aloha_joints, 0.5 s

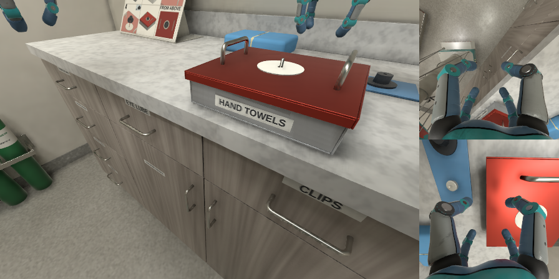R joints 84 44 -68 71 -89 95 125, 561 -216 119, 0 0 -100, -16 99 0, 77, tips 0 -46 123, 44 0 123, 0 44 123, -46 0 123. L joints 93 68 -83 103 -76 84 97, 459 269 139, 0 0 -100, 72 69 0, 60, tips 0 37 123, 37 0 123, 0 -37 123, -37 0 123. Torso joints 481. Base. Head 0 39. Camera 163 0 165, 78 0 -63, 0 -100 0
[1.621, 1.181, -1.446, 1.803, -1.332, 1.469, 1.699, 0.47, 0.000, 0.037, 0.123, 0.037, 0.000, 0.123, 0.000, -0.037, 0.123, -0.037, 0.000, 0.123, 1.474, 0.771, -1.184, 1.245, -1.559, 1.650, 2.185, 0.61, 0.000, -0.046, 0.123, 0.044, 0.000, 0.123, 0.000, 0.044, 0.123, -0.046, 0.000, 0.123, 0.481, 0.000, 0.000, 0.000, 0.001, 0.680]

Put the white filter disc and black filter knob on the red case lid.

[1.621, 1.181, -1.447, 1.803, -1.332, 1.470, 1.700, 0.48, 0.000, 0.037, 0.123, 0.036, 0.000, 0.123, 0.000, -0.037, 0.123, -0.037, 0.000, 0.123, 1.410, 0.912, -1.178, 1.216, -1.562, 1.626, 2.005, 0.62, 0.000, -0.046, 0.123, 0.045, 0.000, 0.123, 0.000, 0.045, 0.123, -0.045, 0.000, 0.123, 0.481, 0.000, 0.000, 0.001, 0.002, 0.680]
